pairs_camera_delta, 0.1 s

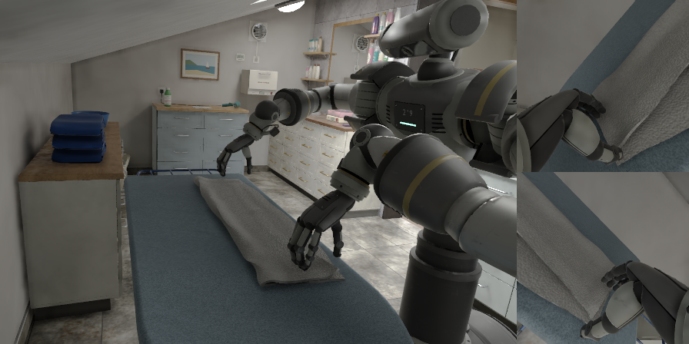R -66 -1 1123, -5 97 26, -92 6 -38, 70, tips 13 -2 104, 17 81 105, 3 81 106, -10 81 102, -23 82 89. L 101 140 632, 7 96 25, 95 -14 27, 57, tips 13 -5 105, 18 -74 105, 3 -74 105, -11 -74 102, -24 -75 92. Camera 1206, 7 -97 -25

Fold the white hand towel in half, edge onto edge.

R: position x=+4 y=-14 z=-1 rotation rx=+0.0 ry=+0.1 rz=+0.0 grip=-1 thumb thumb_x=+0 thumb_y=+0 thumb_z=+0 index index_x=+0 index_y=+0 index_z=+0 middle middle_x=+0 middle_y=+0 middle_z=+0 ring ring_x=+0 ring_y=+0 ring_z=+0 little little_x=+0 little_y=+0 little_z=+0 | L: position x=+5 y=-13 z=-3 thumb thumb_x=+0 thumb_y=+0 thumb_z=+0 index index_x=+0 index_y=-1 index_z=+1 middle middle_x=+0 middle_y=+0 middle_z=+0 ring ring_x=+0 ring_y=+0 ring_z=+0 little little_x=+1 little_y=+0 little_z=+0
